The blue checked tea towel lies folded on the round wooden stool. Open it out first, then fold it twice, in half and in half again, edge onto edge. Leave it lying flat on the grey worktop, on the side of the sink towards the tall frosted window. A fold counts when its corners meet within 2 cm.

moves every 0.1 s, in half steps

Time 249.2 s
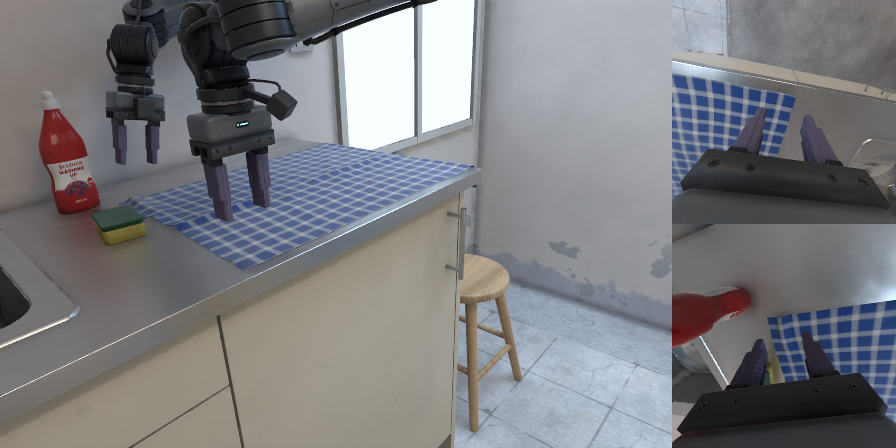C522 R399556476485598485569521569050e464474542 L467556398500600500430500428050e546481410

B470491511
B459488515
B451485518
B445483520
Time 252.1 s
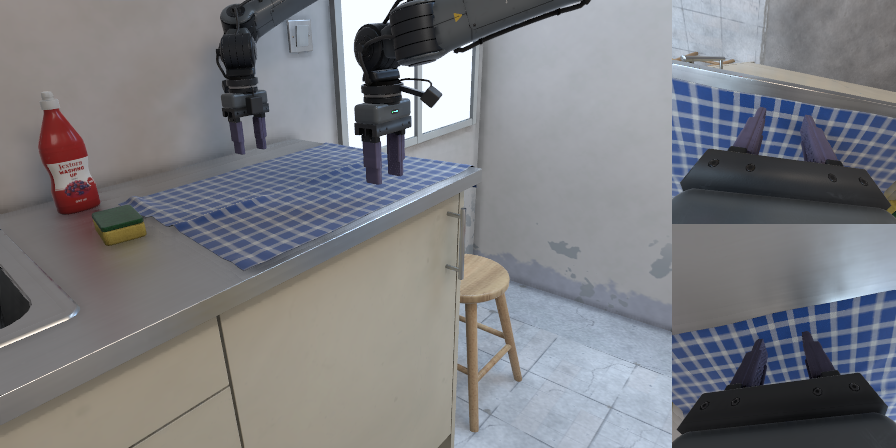C522 R447564522500600499570501571050e506468566 L518564452500600499431500428050e597485422

hold
hold
hold
hold
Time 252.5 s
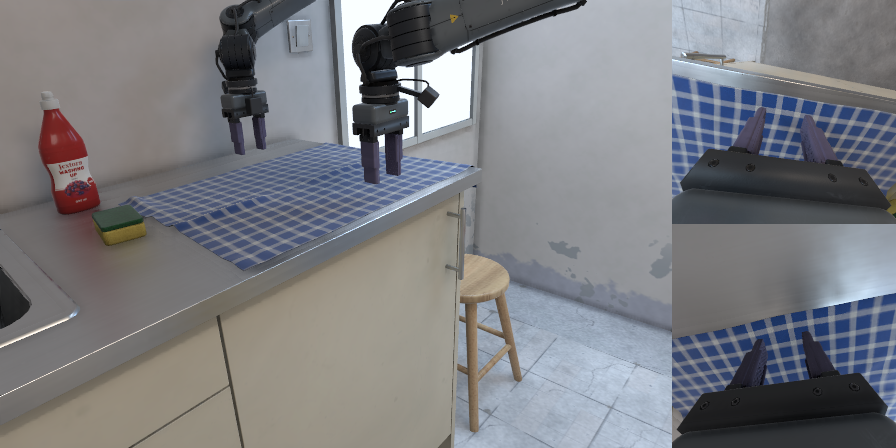C522 R447564523500600499570500571050e505468566 L518564453500600500430500429050e597485423

hold
L499500499
R499500499
hold
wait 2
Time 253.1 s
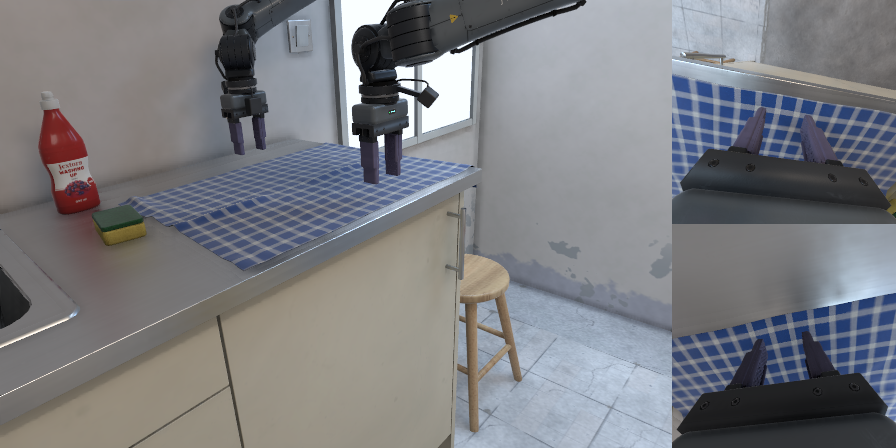C522 R447564523500600499570500571050e505468565 L518564453500600500430500429050e597485423

R498518510503502500500 L504518501
R496536518 L508538500501500501500
R497540514 L509542497
R497534506 L504536499
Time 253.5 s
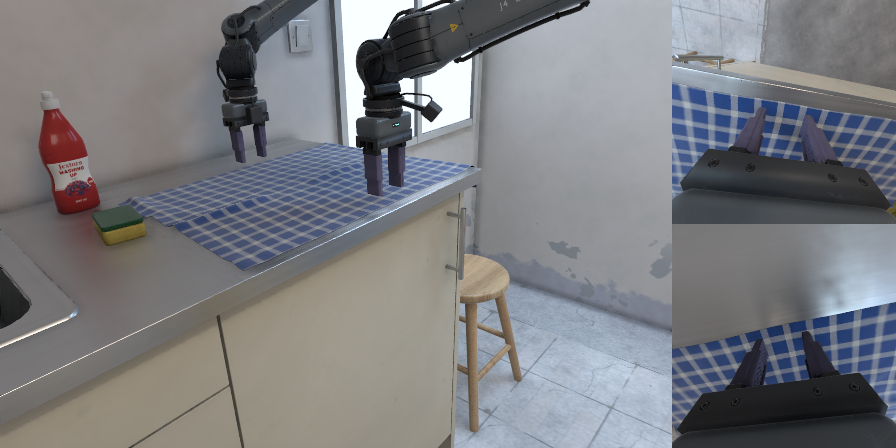C522 R446571526500600501571499570050e504468563 L519571453500600500430500429050e595485419

R500520500 L500520500
R500506500
hold
hold
hold
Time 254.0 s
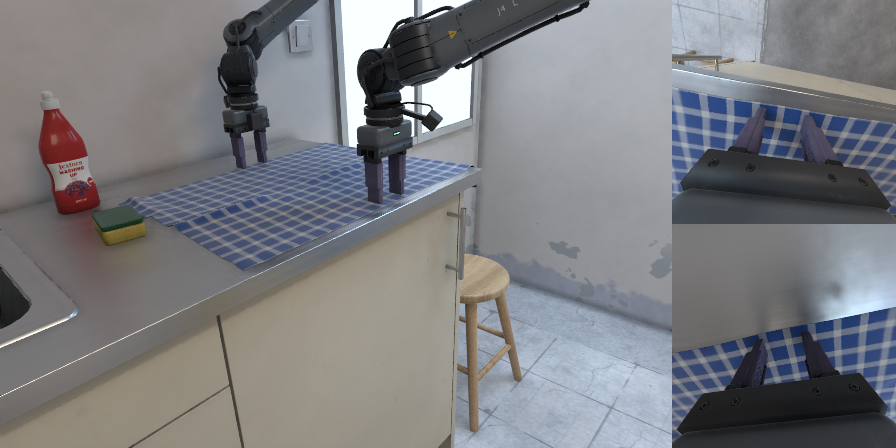C522 R446573526500600501571500570050e504467561 L519573453500600500430500429050e594485418

R500504500 L500504500
R500508500 L500506500
R500508500 L500508500
R500508500 L500508500
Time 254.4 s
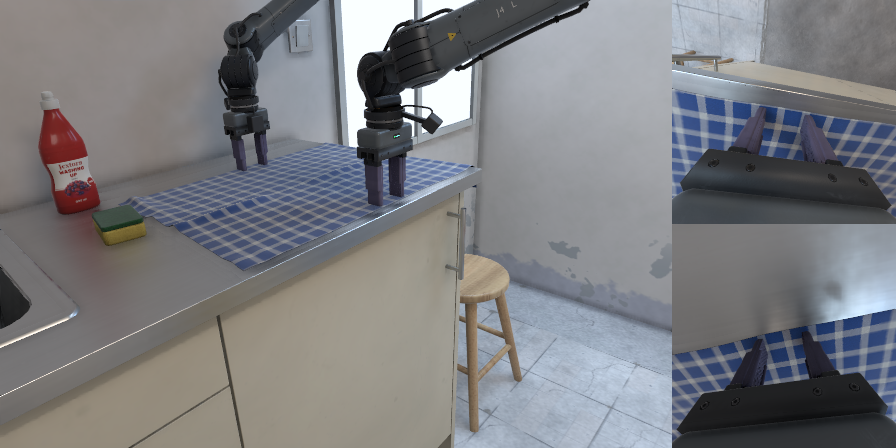C522 R446575526500600501571500570050e504467560 L519575453500600500430500429050e593485418

R500508500 L500508500
R501510501
hold
R504508501
hold
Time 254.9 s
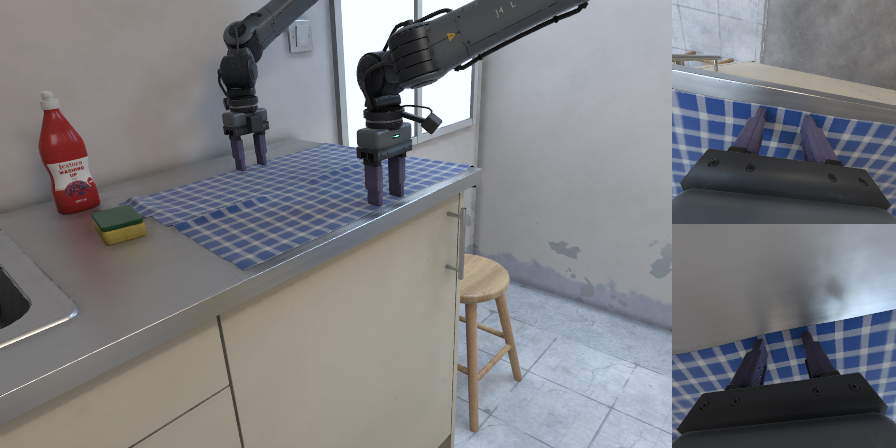C522 R446575525500600501571500571050e504467560 L519575453500600500430500429050e593485418

L501506501
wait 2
R504508501500500500490 L503506500500500500490
R504508501500500500490 L503506500500500500490
R504508501501500499490 L503506500500500500490
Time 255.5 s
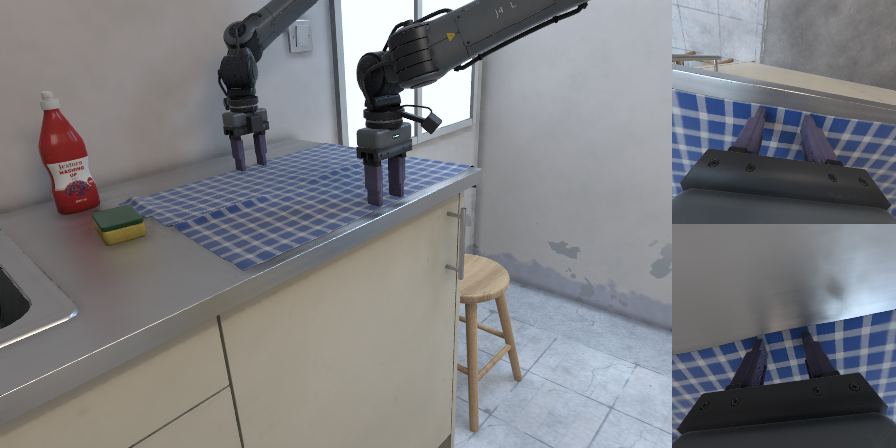C522 R445575525499600501571500571043e504467560 L519575453500600500430500429046e593485418

hold
R506508503499500499490 L503506500500500500490
R506508503499500499490 L501506499500500500490
R506508503501500499490 L501506499500500500490
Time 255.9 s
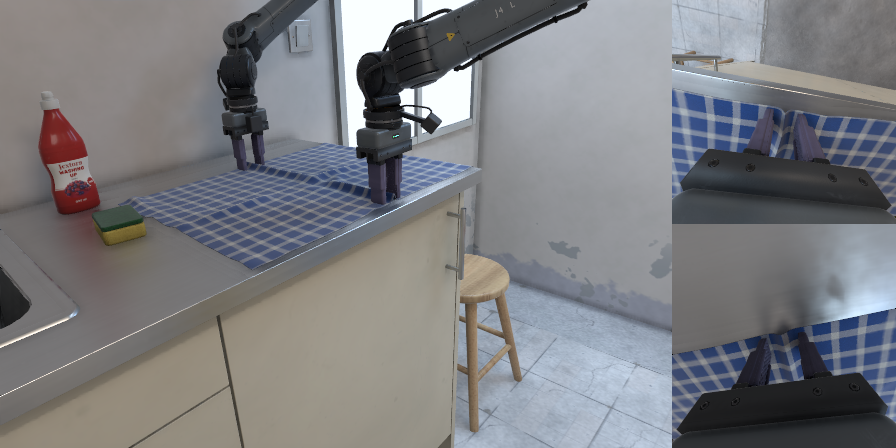C522 R445575525500600500571500571040e503467560 L519575453500600500430500429030e593485418

L503506500500500500490
L503506500500500500490
R507508504500500500490
R508508503500500500490 L503506497500500500490
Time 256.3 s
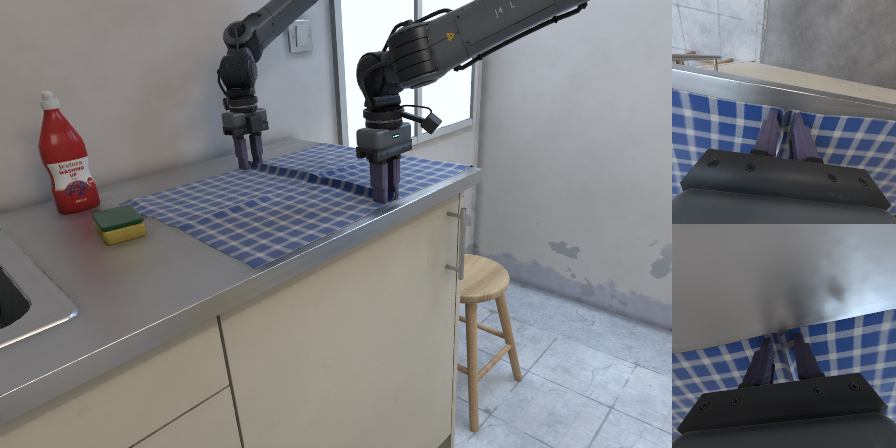C522 R445575525499600500571500571030e503467560 L519575453500600500430500429014e593485418

R506508503501500499490 L504506499500500500490
L504506499500500500494
L504506499500500500495
R508508503500500500490 L504506499501500499495
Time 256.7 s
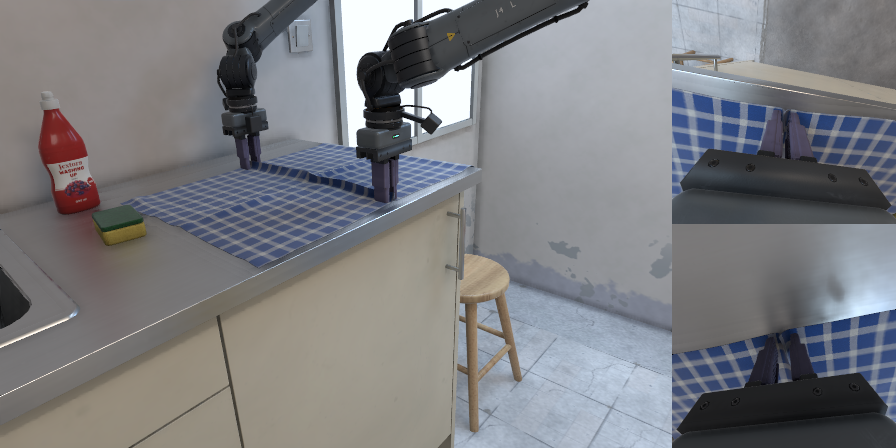C522 R445575525499600501571500571019e503467559 L519575453499600500430500429011e593485417

R508508503500500500490
R507508504500500497494
R506508503500500497495
hold
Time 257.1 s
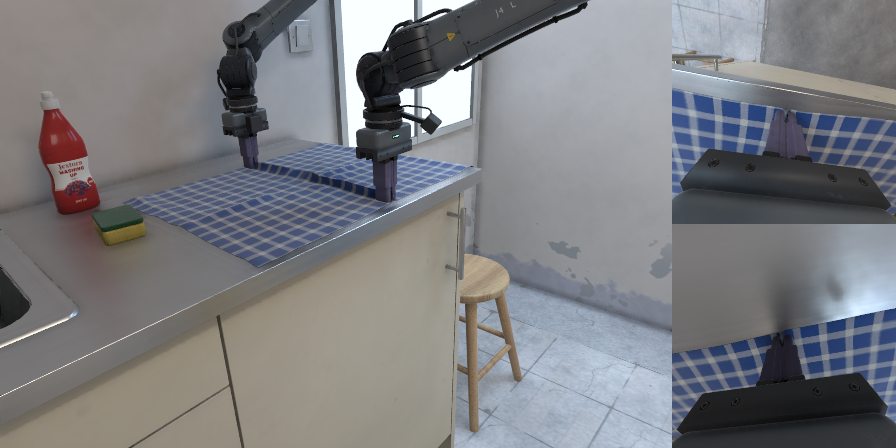C522 R445575525500600500571500571003e503467560 L519575453500600501430500429003e593485418

hold
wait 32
R506488500 L503486500
R506466500 L503464500
R500448500 L499448499
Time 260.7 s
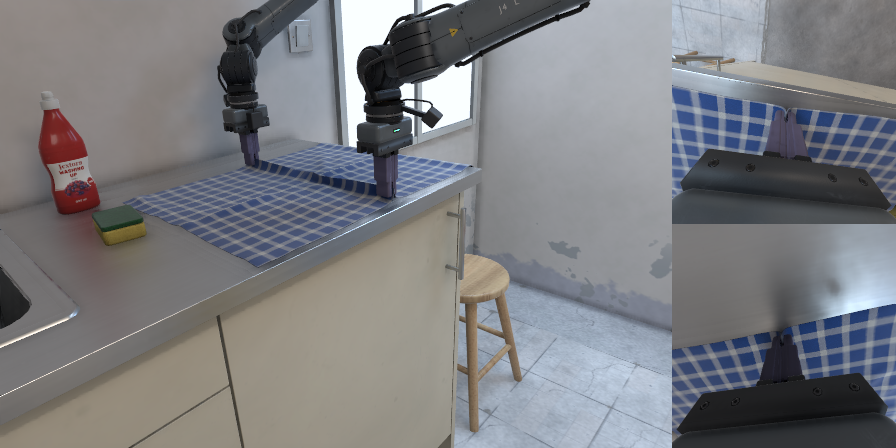C522 R446571525500600501571500571003e504468563 L520571453500600501430501429003e595485419

R496440499 L496440496499500501500
R492436489497500503500 L493438487494500503500
R486434477493500507500 L486436477491500506500
R478430466490500510500 L478430466490500510500
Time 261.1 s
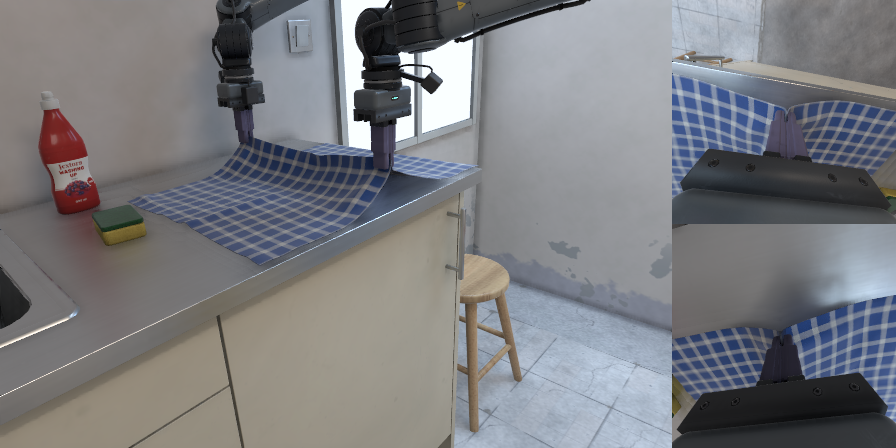C522 R444557523497600498571504570003e505468569 L518557450497600498430496429003e600485423

R472426457487500513500 L472424457487498513500
R469422452484500513500 L469422452483498514500
R468422453484500513500 L468422450483500514500
R467422452484500515500 L468422450484500515500
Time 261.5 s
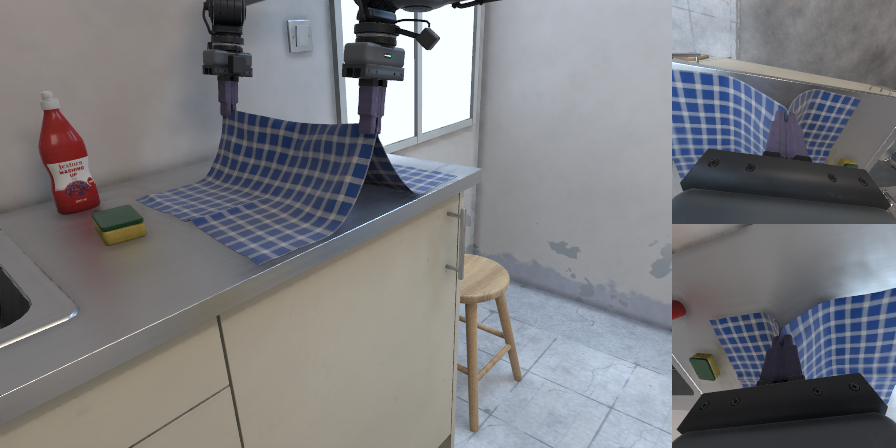C522 R438540513487598487570518569003e504467570 L511539440487598486431481430003e601484420

R468422453484500515500 L471424453486500514500
R469426454486500514500e494496491 L472426454486500514500
R471432459487500513500e493496487 L472432460487500513500
R481450466489500508500e494496491 L479448467489500508500
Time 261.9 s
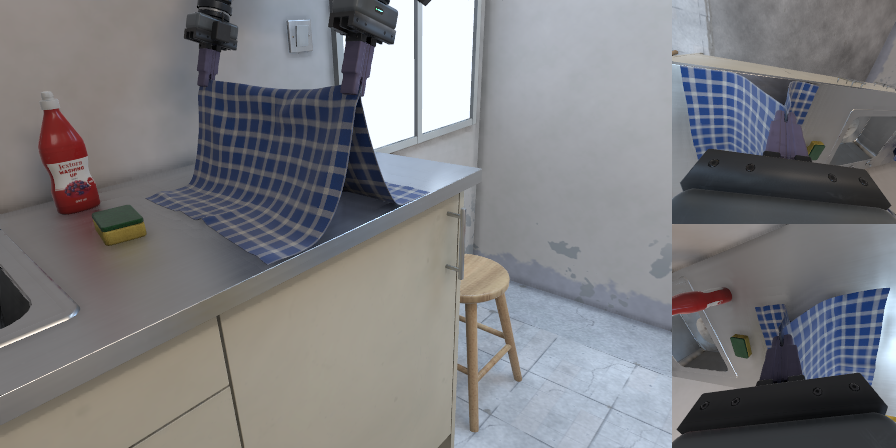C522 R431523503476594477567533566003e503466569 L505523430476594476434467433003e600483417

R488466479493500507500 L486466477491500506500
R493484490 L492482489
hold
hold
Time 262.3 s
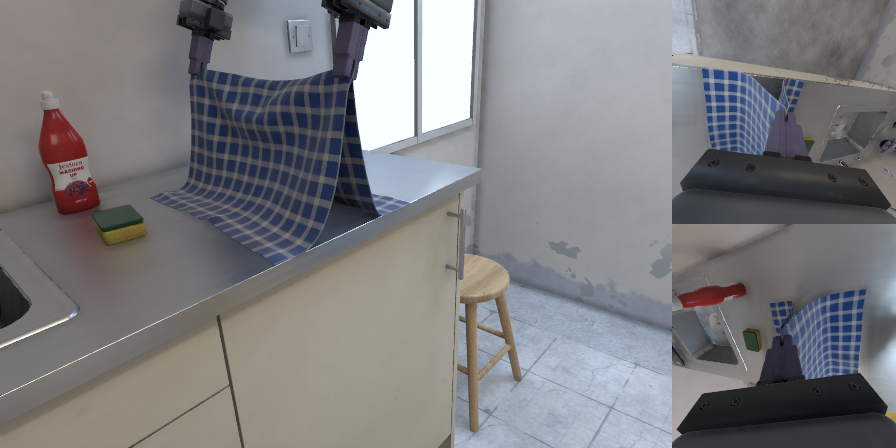C522 R429518500474593474566537565003e502465568 L503518427474593473435463434003e599483417

hold
R500500500
hold
B499499500
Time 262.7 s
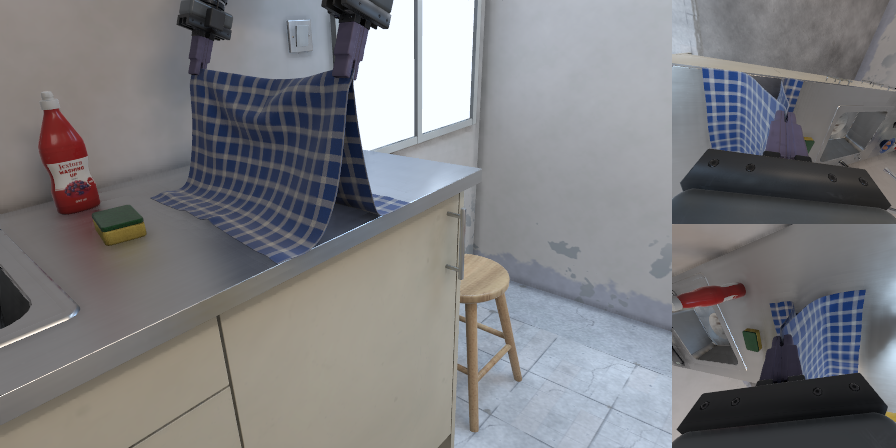C522 R429518500474593474566537565003e502465568 L503518427474593473435463434003e599483417

B494495500
B487491500
B480486500
B474481500
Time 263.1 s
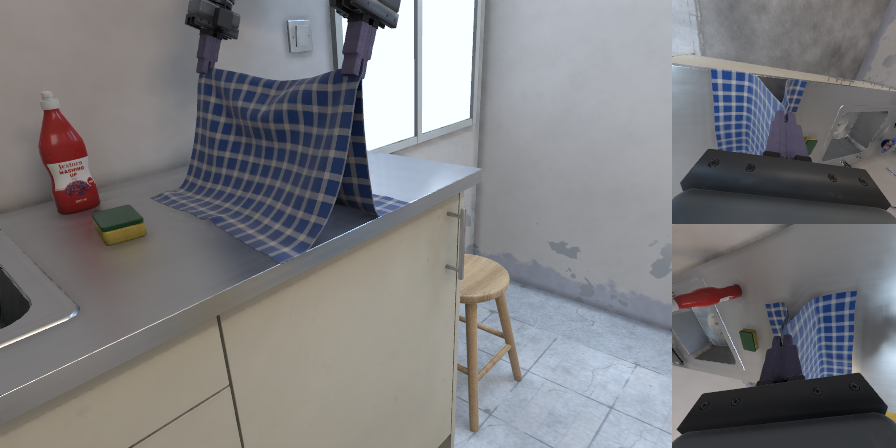C522 R434518504474593474566537565003e507465573 L507518432474593473435463434003e603483421

B468477500
B463474500
R501500501 B458470500
B454467500
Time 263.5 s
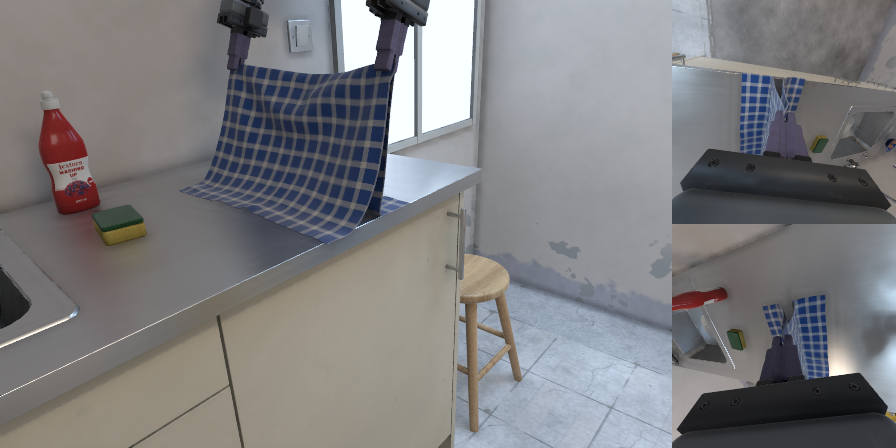C522 R448518518474593474566537565003e521465587 L521518446474593473435463434003e617483435

L501500501 B451464500
B448463500
B446461500
B444460500
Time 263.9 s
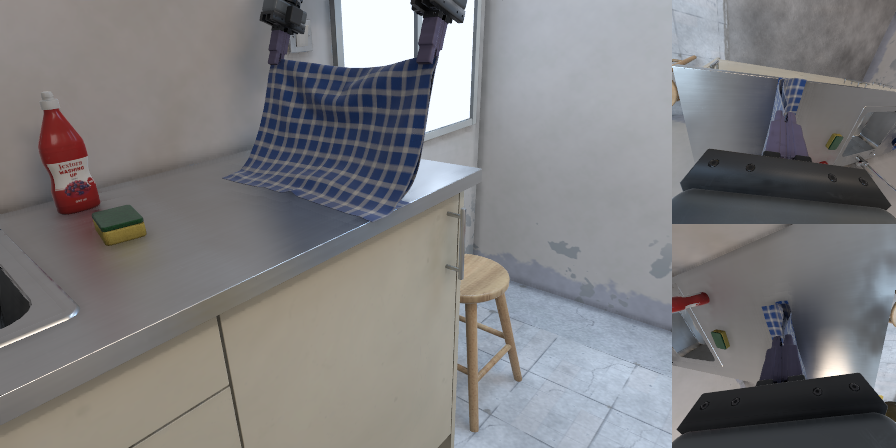C522 R468518539474593474566537565003e541465607 L542518466474593473435463434003e637483455

B444460500
B444460500
B445461500
B446462500
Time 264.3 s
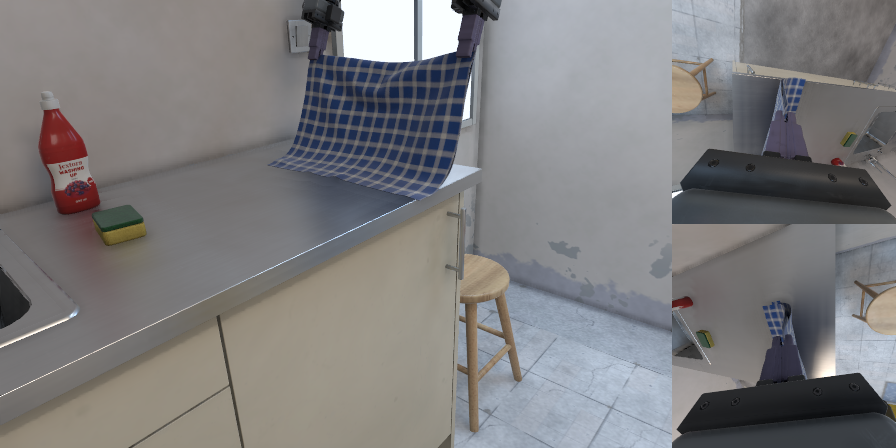C522 R489518561474593474566537565003e562465629 L563518488474593473435463434003e659483477

B449463500
B452465500
B456468500
B461472500
